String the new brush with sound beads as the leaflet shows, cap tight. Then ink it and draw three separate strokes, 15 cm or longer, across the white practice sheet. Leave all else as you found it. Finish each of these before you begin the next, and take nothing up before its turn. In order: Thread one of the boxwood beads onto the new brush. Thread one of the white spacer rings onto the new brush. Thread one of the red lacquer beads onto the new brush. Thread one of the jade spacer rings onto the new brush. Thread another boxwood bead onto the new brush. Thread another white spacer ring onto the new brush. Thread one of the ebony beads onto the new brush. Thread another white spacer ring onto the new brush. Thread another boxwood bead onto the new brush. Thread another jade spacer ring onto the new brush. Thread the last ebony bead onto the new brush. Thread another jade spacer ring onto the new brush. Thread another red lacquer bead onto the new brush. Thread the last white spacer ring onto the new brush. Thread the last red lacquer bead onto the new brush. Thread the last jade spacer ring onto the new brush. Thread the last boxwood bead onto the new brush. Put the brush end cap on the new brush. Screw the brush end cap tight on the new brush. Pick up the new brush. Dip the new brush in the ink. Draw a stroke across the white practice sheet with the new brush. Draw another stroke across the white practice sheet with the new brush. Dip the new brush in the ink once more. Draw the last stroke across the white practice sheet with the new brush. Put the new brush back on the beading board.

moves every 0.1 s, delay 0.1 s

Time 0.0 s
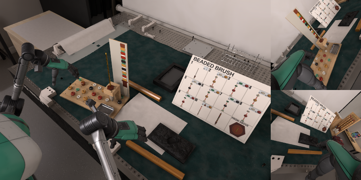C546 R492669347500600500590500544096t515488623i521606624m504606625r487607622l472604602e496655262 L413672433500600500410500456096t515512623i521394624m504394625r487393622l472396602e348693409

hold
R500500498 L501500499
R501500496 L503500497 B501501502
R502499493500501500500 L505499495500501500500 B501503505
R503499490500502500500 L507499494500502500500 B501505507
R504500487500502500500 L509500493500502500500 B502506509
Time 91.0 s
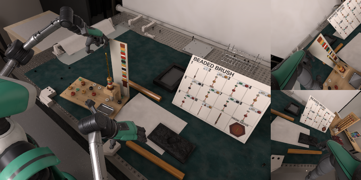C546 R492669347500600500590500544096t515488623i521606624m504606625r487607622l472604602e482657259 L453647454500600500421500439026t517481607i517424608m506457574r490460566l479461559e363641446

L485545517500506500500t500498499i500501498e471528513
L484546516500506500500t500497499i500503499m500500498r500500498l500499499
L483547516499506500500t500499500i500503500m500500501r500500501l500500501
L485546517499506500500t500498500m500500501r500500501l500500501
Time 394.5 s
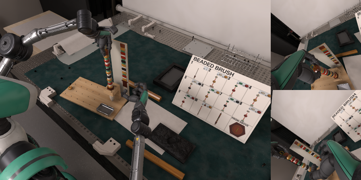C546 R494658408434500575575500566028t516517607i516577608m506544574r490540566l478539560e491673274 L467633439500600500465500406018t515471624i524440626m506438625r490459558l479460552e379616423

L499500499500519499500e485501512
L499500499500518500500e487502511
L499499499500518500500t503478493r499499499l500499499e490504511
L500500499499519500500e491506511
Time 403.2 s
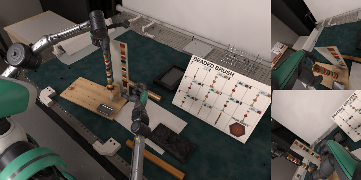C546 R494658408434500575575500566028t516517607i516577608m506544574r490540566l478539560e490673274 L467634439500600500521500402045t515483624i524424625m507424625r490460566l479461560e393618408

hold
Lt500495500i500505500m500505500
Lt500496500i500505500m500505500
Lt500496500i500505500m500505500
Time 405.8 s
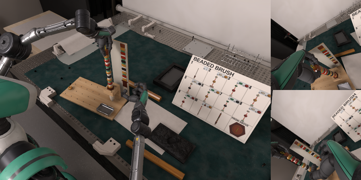C546 R494658408434500575575500566028t516517607i516577608m506544574r490540566l478539560e490673274 L467634439500600501459500409017t516470624i524438625m506438625r490458556l478459551e377616425

L499499500499519500500
L499500499499518500500e488503510
L500500499500518499500
L500499499500519500500
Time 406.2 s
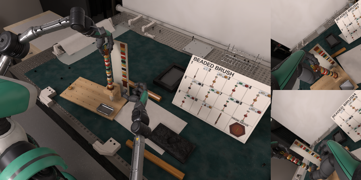C546 R494658408434500575575500566028t516517607i516577608m506544574r490540566l478539560e490673274 L467634439500600500436500423017t515470624i524438625m506438625r489457556l478458551e372618429

L500499500500519500500
L500499500500518500500
L499499500500518500500
L499499500499518500500
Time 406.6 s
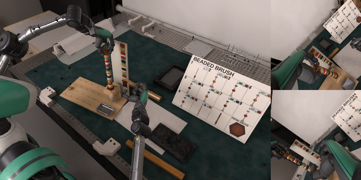C546 R494658408434500575575500566028t516517607i516577608m506544574r490540566l478539560e490673274 L467634439500600501418500442017t515470624i524438625m506438625r489457556l478458551e370621433

L499499500499519500500
L500499499500519499500
L500500499500518499500e498506505
L500500499500518500500e500505503
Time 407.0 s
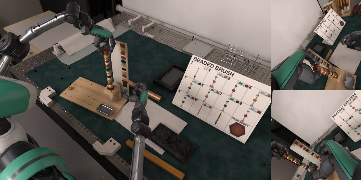C546 R494658408434500575575500566028t516517607i516577608m506544574r490540566l478539560e491673274 L467634439500600500406500466017t515470624i524438625m506438625r489457556l478458551e369625436

L499500500500518500500e502506503
L500500499500519500500e504507503
L500500500499519500500
L500500499499519500500
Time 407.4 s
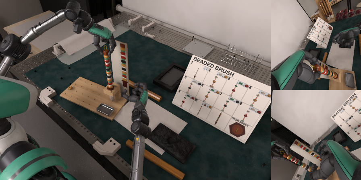C546 R494658408434500575575500566028t516517607i516577608m506544574r490540566l478539560e490673274 L467634439500600500400500492017t515470624i524438625m506438625r489457556l478458551e370627437

L499500499500518500500
L499500499500518500500
L499500500500518500500
L500500500500519500500
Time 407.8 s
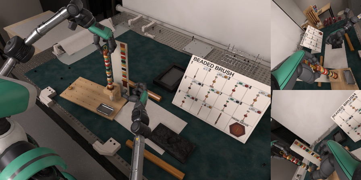C546 R494658408434500575575500566028t516517607i516577608m506544574r490540566l478539560e490673274 L467634439500600500402501519017t515470624i524438625m506438625r489457556l478458551e374630436

L500500501500519500500
L499500500500518501500
L499500500500518501500
L499500500500517500500
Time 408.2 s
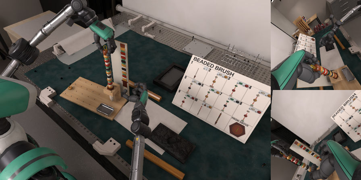C546 R494658408434500575575500566028t516517607i516577608m506544574r490540566l478539560e490673274 L467634439500600500410500544017t515470624i524438625m506438625r489457556l478458551e380630433

L499500500500513500500
L499500500500508500500t500471488
hold
hold
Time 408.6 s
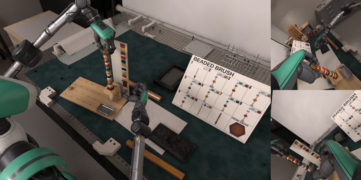C546 R494658407434500575575500566028t516517607i516577608m506544574r490540566l478539560e490673274 L467634439500600499419501558017t514470624i524438625m506438625r489457556l478458551e384630430

hold
Lt501485496i499508498m500508497
Lt501500500i500499500m500501500
Lt500501500m500499500
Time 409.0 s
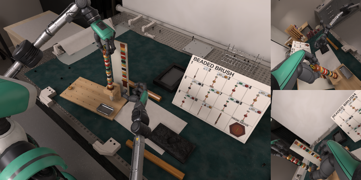C546 R494658407434500575575500566028t516517607i516577608m506544574r490540566l478539560e490673274 L467634439500600500419500558018t514471624i524438625m505437625r489457556l478458551e384630430

Lt500501500i500498500m500498500
Lt500501500i500498500m500498500
Lt500502500i500497500m500498500
Lt501508500i500492500m500491500r500500503l501502502
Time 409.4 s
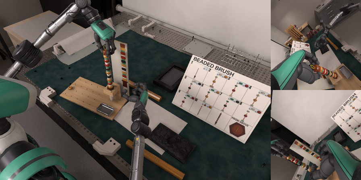C546 R494658408434500575575500566028t516517607i516577608m506544574r490540566l478539560e490673274 L467634439500600500419500558023t514473624i524435625m505435625r489457556l478458551e384630430

Lt501510500i500489500m500489500r500501504l500501503
Lm501491500r500502507l501502505
Ll500501504
Lt500501500r500499503
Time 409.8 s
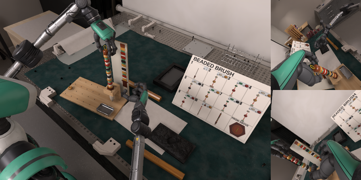C546 R494658408434500575575500566028t516517607i516577608m506544574r490540566l478539560e490673274 L467634439500600500419500558044t515483624i524424625m506423625r490459563l478460557e384630430

Lr500500502l500500502
L500499500500498500500r500500502
L500499500500495500500r500501502l500500502
L500499500500490500500
L500500500500485500500e483500512
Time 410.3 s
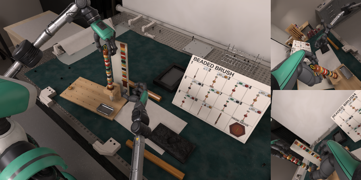C546 R494658407434500575575500566028t516517607i516577608m506544574r490540566l478539560e490673274 L467634439500600500416500554044t515483624i524424625m506423625r490459565l478460558e382630431

L500500499500482500500l501501501
L499499499500482500500
L500500499500482500500
L501499500500481500500
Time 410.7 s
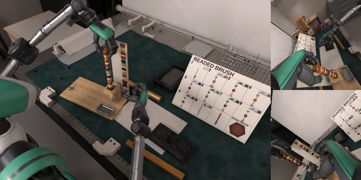C546 R494658407434500575575500566028t516517607i516577608m506544574r490540566l478539560e490673274 L467634439500600500405500532044t515483624i524424625m506423625r490460566l479461560e375630436

L501499501500481500500
L500499500500482500500
L499499500500482500500e489493501
L499499500501482499500e489491500
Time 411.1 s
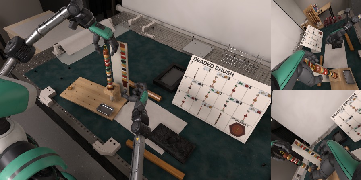C546 R494658408434500575575500566028t516517607i516577608m506544574r490540566l478539560e490673274 L467634439500600499400500506044t515483624i524424625m506423625r490460566l479461560e371628437

L499499500501481500500
L500500500500481500500
L501499499500482500500
L500500500500482500500
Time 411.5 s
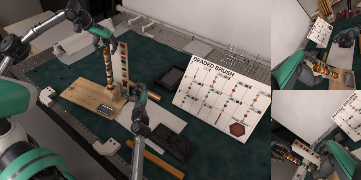C546 R494658408434500575575500566028t516517607i516577608m506544574r490540566l478539560e491673274 L467634439500600500402500478044t515483624i524424625m506423625r490460566l479461560e369625436

L500499499500482500500
L500499499500481500500
L500499499500481500500
L500499500500482500500e502489492
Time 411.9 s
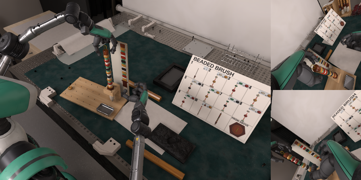C546 R494658408434500575575500566028t516517607i516577608m506544574r490540566l478539560e491673274 L467634439500600500413500450044t515483624i524424625m506423625r490460566l479461560e369622434

L500500500500482500500
L500499500501482500500
L500501500501482501500
L500500500500481500500
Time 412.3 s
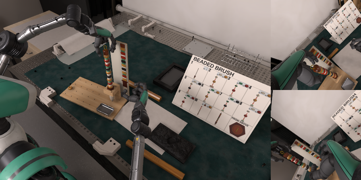C546 R494658407434500575575500566028t516517607i516577608m506544574r490540566l478539560e490673274 L467634439500600500429500430044t515483624i524424625m506423625r490460566l479461560e371618430

L500500500500481500500
L499500501500482500500
L499500500500482500500
L500500500500481500500
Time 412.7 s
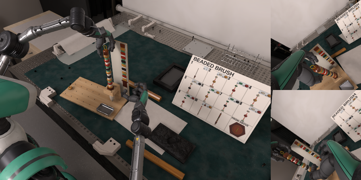C546 R494658408434500575575500566028t516517607i516577608m506544574r490540566l478539560e490673274 L467634439501600500450500413044t515483624i524424625m506423625r490460566l479461560e375616426

L500499499500481501500e513494484
L500499499500482501500
L500500499501482500500
L500500500501482500500
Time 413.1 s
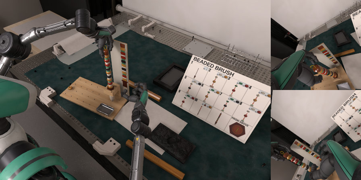C546 R494658407434500575575500566028t516517607i516577608m506544574r490540566l478539560e490673274 L467634439500600500475500403044t515483624i524424625m506423625r490460566l479461560e380615420

L499500500500482500500
L499499500500482500500
L500500500500481500500
L500499500500481501500
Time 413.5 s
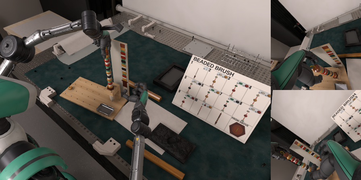C546 R494658408434500575575500566028t516517607i516577608m506544574r490540566l478539560e490673274 L467634439501600500498500400044t515483624i524424625m506423625r490460566l479461560e387616414

L500500500500484501500
L500500500500487500500
L499501500500492500500
L499500500
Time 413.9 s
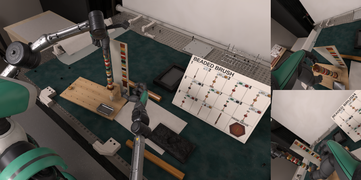C546 R494658407434500575575500566028t516517607i516577608m506544574r490540566l478539560e490673274 L467634439500600500521500402044t515483624i524424625m506423625r490460566l479461560e393618408

hold
hold
hold
Lt500495500i500505500m500505500
hold
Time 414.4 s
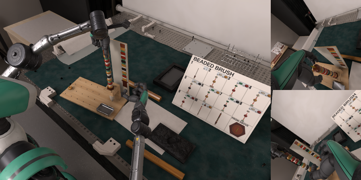C546 R494658407434500575575500566028t516517607i516577608m506544574r490540566l478539560e490673274 L467634439500600500521500402042t515482624i524425625m506424625r490460566l479461560e394618408

Lt500495500i500505500m500505500
Lt500496500i500505500m500505500
Lt500496500i500505500m500505500
Lt500496500i500505500m500505500
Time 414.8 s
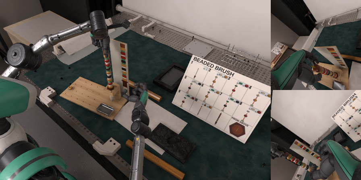C546 R494658408434500575575500566028t516517607i516577608m506544574r490540566l478539560e490673274 L467634439500600500521500402029t515476624i524432625m506432625r490460566l479461560e394618408

Lt500496500i500505500m500505500
Lt500496500i500505500m500505500
Lt500495500i500505500m500505500
Lt500500499i499500500m500503500
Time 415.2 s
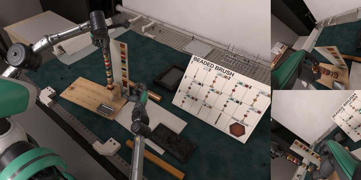C546 R494658408434500575575500566028t516517607i516577608m506544574r490540566l478539560e490673274 L467634439500600500521500402021t515473625i524437626m506437626r490460566l479461560e394618408

L500500500500501500500t501488497i499505499m500505498r500500499l500500499
L500500500500505500500t502476492i498510496m499510495r500500497l500500497
L500500500500510500500t503468488i498515494m499514493l501500497
L500499500500515500500t503470488r500500497e482492514
L499499500500518500500t503470488i497516494m499514493r500500497l501499497e479491516
